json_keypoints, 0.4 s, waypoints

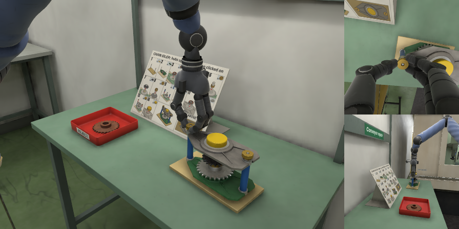R 300 -715 153, -1 1 -100, -59 -81 0, 17, tips 0 -20 175, 15 19 177, -15 20 177. Base. Camera -477 -731 562, 90 8 -44, 9 -100 0
{"arm": {"points": [300.4, -715.7, 272.8, 310.4, -700.0, 152.8, 288.6, -730.1, 152.8], "thumb": [0.0, -20.1, 174.9], "index": [15.2, 19.3, 176.8], "middle": [-15.2, 19.7, 176.8]}, "base": [0.0, 0.0, 0.000]}

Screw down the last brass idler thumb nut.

{"arm": {"points": [301.7, -716.6, 274.5, 311.8, -712.1, 154.5, 291.0, -720.3, 154.5], "thumb": [0.0, 5.7, 162.3], "index": [15.2, -0.9, 168.9], "middle": [-15.2, -0.4, 168.9]}}
